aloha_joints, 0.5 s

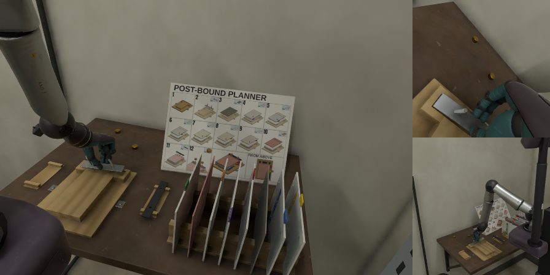R joints -20 63 -2 102 50 -27 -32, 556 101 51, 0 -17 -99, 100 -7 1, 11, tips 17 33 124, 23 60 125, 7 59 125, -10 43 56, -22 42 51. Torso joints 881. Base. Camera -56 -287 592, 84 9 -53, 15 -99 7
[-0.348, 1.097, -0.028, 1.785, 0.867, -0.467, -0.558, 0.12, 0.017, 0.033, 0.124, 0.023, 0.060, 0.125, 0.007, 0.059, 0.125, -0.010, 0.043, 0.056, -0.022, 0.042, 0.051, 0.881, 0.000, 0.000, 0.000]

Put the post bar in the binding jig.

[-0.352, 1.111, -0.027, 1.779, 0.865, -0.477, -0.556, 0.00, 0.021, 0.058, 0.113, 0.022, 0.051, 0.122, 0.006, 0.048, 0.119, -0.010, 0.043, 0.056, -0.021, 0.041, 0.051, 0.881, 0.000, 0.000, 0.000]
